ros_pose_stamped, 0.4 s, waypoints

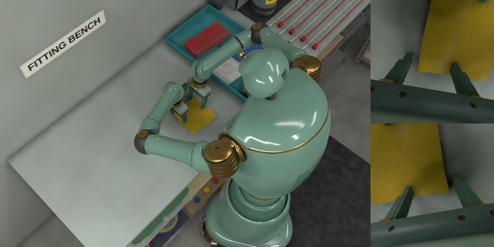R 486 -66 775, -3 14 -99, 100 -5 -4, 73. L 495 49 775, -4 -11 -99, -100 4 4, 70. Base. Camera -157 711 2330, 33 -36 -87, -73 -69 1
right_pose: {position: {x: 0.4862, y: -0.0664, z: 0.7749}, orientation: {x: -0.723, y: -0.687, z: -0.035, w: 0.062}}
right_gripper: {position: 0.0730}
left_pose: {position: {x: 0.4947, y: 0.0492, z: 0.7747}, orientation: {x: 0.691, y: -0.721, z: 0.024, w: 0.053}}
left_gripper: {position: 0.0702}
base: {forward: 0.0000, left: 0.0000, turn_left: 0.000}

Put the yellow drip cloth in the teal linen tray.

right_pose: {position: {x: 0.4864, y: -0.0655, z: 0.7722}, orientation: {x: -0.722, y: -0.688, z: -0.036, w: 0.064}}
right_gripper: {position: 0.0697}
left_pose: {position: {x: 0.4953, y: 0.0490, z: 0.7730}, orientation: {x: 0.690, y: -0.722, z: 0.023, w: 0.055}}
base: {forward: 0.0001, left: -0.0001, turn_left: 0.000}
